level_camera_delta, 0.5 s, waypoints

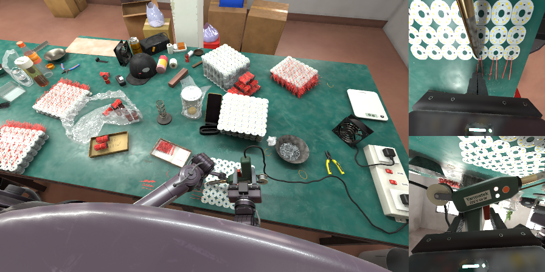R 156 681 262, 15 22 96, -95 30 8, 54. L -37 801 265, -15 99 6, -29 1 -96, 0. Base. Head 12 58. Camera 1567, 0 85 53, 100 0 0

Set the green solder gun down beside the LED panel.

R508491497500500498490 L500500501500500500499 B500500500 E500500
